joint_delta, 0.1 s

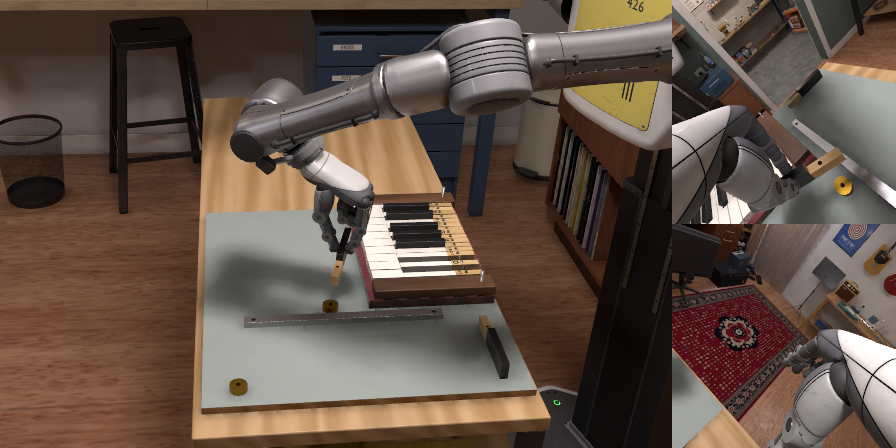R joints 78 75 -29 95 -101 101 -147, 595 -318 503, 0 0 -100, 100 0 0, 104, tips 9 -10 133, 25 112 135, 7 113 135, -11 113 131. L joints 93 15 -112 49 -53 100 12, 588 18 105, -1 1 -100, 86 -51 -1, 0, tips 17 -38 134, 17 -61 136, 7 -48 68, -11 -46 60. Torso joints 796. Camera 1038 1061 810, -33 -79 -51, -93 37 3

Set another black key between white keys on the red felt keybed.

R499500500500500500500500 L476561533586561437681500t500487496i502513495m500501500r500500500
